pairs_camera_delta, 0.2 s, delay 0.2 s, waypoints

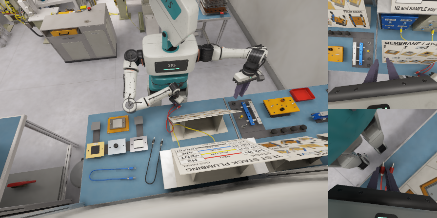R 94 -38 1193, 11 37 92, 71 62 -33, 22. L 446 -83 884, 8 63 78, -94 30 -14, 28. Base. Camera 1060, -1 -46 -89

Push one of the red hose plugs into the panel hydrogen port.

R: position x=-1 y=+4 z=+5 | L: position x=+0 y=+0 z=+1 | base forward=+0 left=+0 turn_left=+0.0
